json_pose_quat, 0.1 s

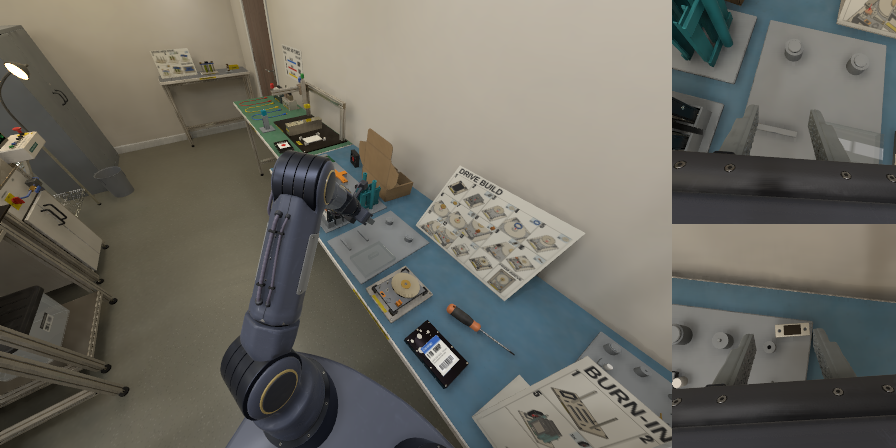R 532 -696 80, 51 -16 -85, -31 -95 0, 58. L 652 246 127, 60 -22 -77, -34 -94 0, 50. Camera 44 38 736, 61 34 -71, 49 -87 0
{"right": {"position": [0.532, -0.696, 0.080], "rotation": [0.042, 0.949, -0.150, 0.274], "gripper": 0.058}, "left": {"position": [0.652, 0.246, 0.127], "rotation": [0.059, 0.925, -0.164, 0.337], "gripper": 0.050}}

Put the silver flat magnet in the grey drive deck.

{"right": {"position": [0.531, -0.710, 0.065], "rotation": [0.047, 0.945, -0.162, 0.281]}, "left": {"rotation": [0.059, 0.925, -0.164, 0.338]}}
